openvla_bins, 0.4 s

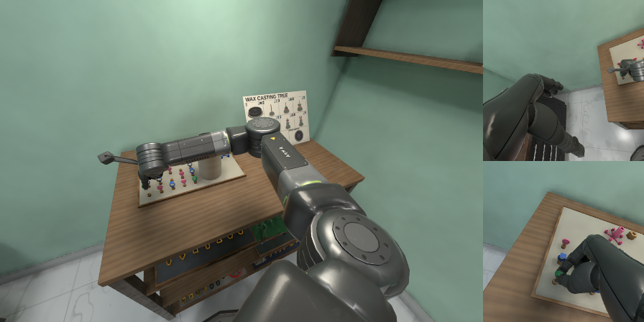R -349 87 583, -37 80 48, -32 -59 74, 0, tips 12 40 124, 17 50 125, 7 45 63, -10 41 57, -22 42 51. L -282 -56 70, -6 77 63, 75 46 -48, 96, tips 15 12 123, 21 -106 124, 4 -106 125, -13 -107 122, -28 -104 102. Head -49 37. Camera 530, 6 -77 -64

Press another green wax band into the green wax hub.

144 102 108 126 128 125 0 128 128 128 128 129 129 128 128 128 127 129 127 128 128 128 128 128 128 128 128 128 255 128 128 128 128 128 128 128 128 128 128 128 128 128 128 128 128 128
